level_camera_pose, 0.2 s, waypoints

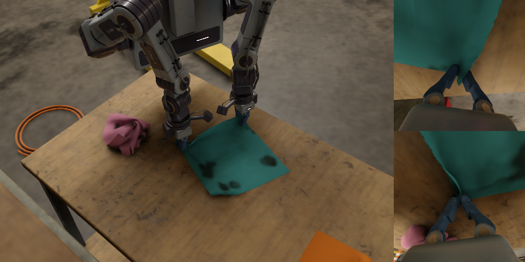R -84 908 805, 0 100 0, 46 0 -89, 2. L 102 908 900, 0 100 -1, -46 1 89, 1. Base. Camera 927, -3 73 69, 100 4 0
R479727451500600500546500411002 L525727475500600499454501589001 B500500500

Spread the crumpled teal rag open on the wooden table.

R479727451500600500546500411032 L525727475500600499454501589032
